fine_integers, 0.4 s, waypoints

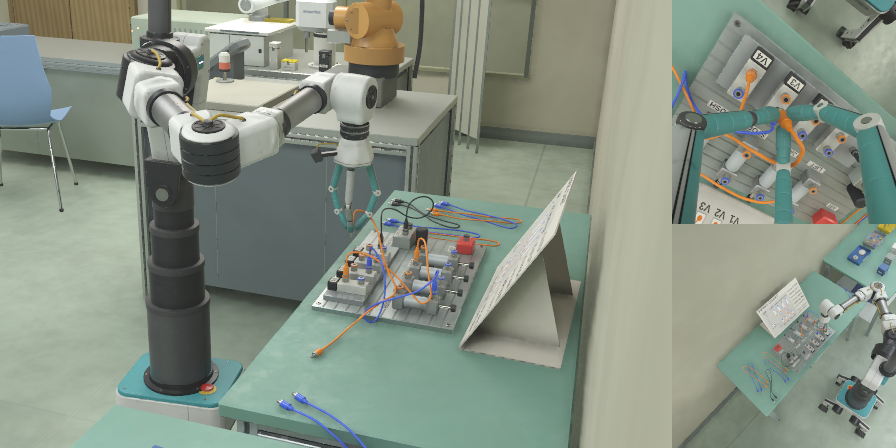R 474 -174 158, -1 8 -100, -1 100 8, 9, tips 0 -11 199, 9 4 199, -10 5 199. Base. Camera 731 -1800 787, -17 92 -36, 98 19 3
47362,-17374,15766,129,-31318,-1325,870,0,-1125,19880,943,436,19915,-952,468,19933,0,0,0

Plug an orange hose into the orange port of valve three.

47924,-15139,10036,307,-31366,-2053,0,0,-761,19769,240,84,19639,-169,100,19656,0,3,1
